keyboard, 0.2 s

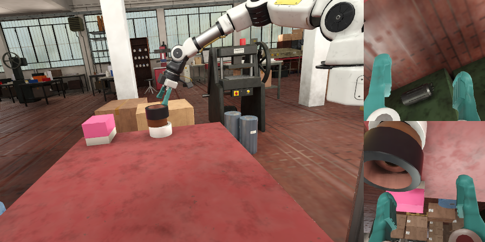R -94 152 833, -46 88 2, 33 20 -92, 70. L 241 8 58, 0 100 0, 77 0 -64, 72. Camera 325, -2 29 96, 100 9 0

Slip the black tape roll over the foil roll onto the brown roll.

R> d19 r21 s12 z2
